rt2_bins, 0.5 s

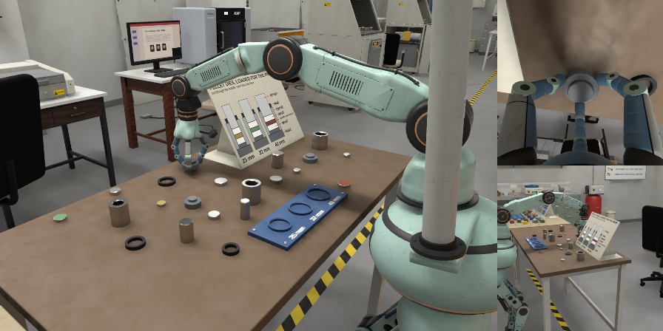R 677 61 32, 4 -2 -100, 33 95 -1, 51, tips 0 -33 146, 30 18 146, -29 16 146. Base. Camera -170 868 511, 55 -73 -39, -80 -60 0

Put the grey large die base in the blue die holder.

0 54 104 156 129 129 99 190 128 128 128 128 128 128 128 128 128 128 128 128
